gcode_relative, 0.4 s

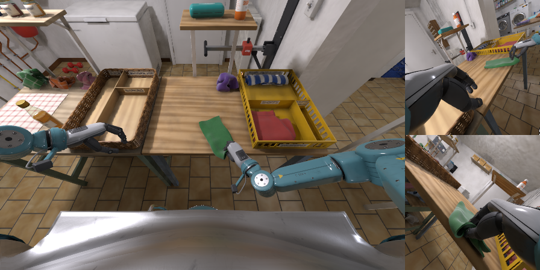R 400 -110 26, 49 20 -85, 79 32 53, 2, tips 14 36 126, 20 53 126, 3 53 127. L 353 295 162, -2 -40 -92, -84 50 -20, 25, tips 15 -27 124, 21 -67 126, 4 -67 126. Base. Head 0 57. Camera 126 0 583, 54 0 -84, 0 -100 0

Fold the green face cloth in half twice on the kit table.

T1 G91 G1 X9.0 Y3.5 Z30.3 A-0.8 B2.6 C0.0 S0.0
T2 G91 G1 X0.0 Y0.0 Z0.0 A0.0 B0.0 C0.0 S24.4
